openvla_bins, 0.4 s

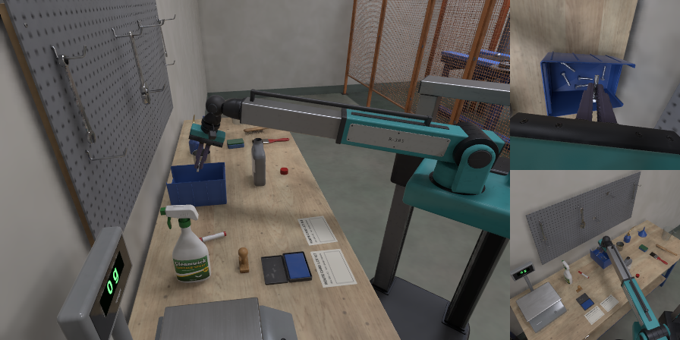R -225 -20 1234, -32 78 54, -95 -24 -22, 8. Camera 1659, -3 -87 -49

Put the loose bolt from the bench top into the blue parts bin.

123 132 129 129 125 126 0
